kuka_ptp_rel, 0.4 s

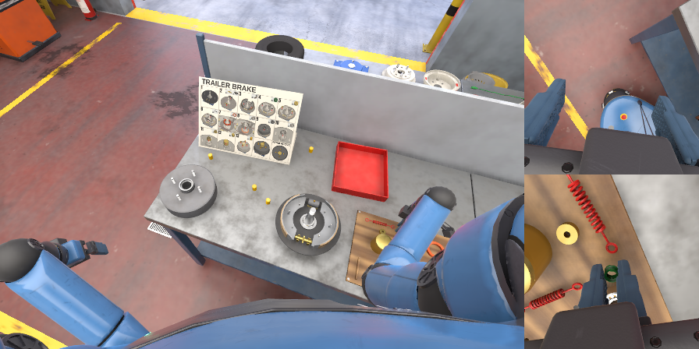R joints 54 10 82 0 -92 -99, 325 -555 32, -1 0 -100, 71 -71 0, 15. L joints 43 -6 130 6 -109 -20, 346 431 198, 26 10 -96, 34 -94 0, 94. Torso joints 837. Base. Camera 99 -13 879, 53 -9 -84, -17 -99 0

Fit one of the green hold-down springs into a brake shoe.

R: PTP_REL {A1 -9.11, A2 -6.36, A3 17.59, A4 0.05, A5 -11.02, A6 6.36}
R: GRIP(0.1)
L: PTP_REL {A1 -0.12, A2 -0.02, A3 0.05, A4 -0.06, A5 -0.02, A6 0.09}
